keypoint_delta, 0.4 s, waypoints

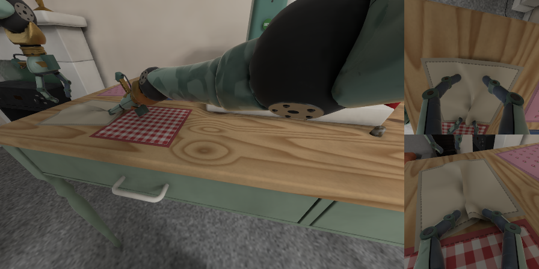R -233 156 347, -81 48 34, 38 0 92, 26, tips 0 -19 96, 0 18 97. L -385 123 364, 0 100 0, 9 0 100, 26, tips 0 19 96, 0 -18 97. Camera 165, 0 56 83, 100 0 0

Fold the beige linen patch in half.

R500500500498500496502500504t500500500i500500500 L508531503500501496501501505t500500500i500500500
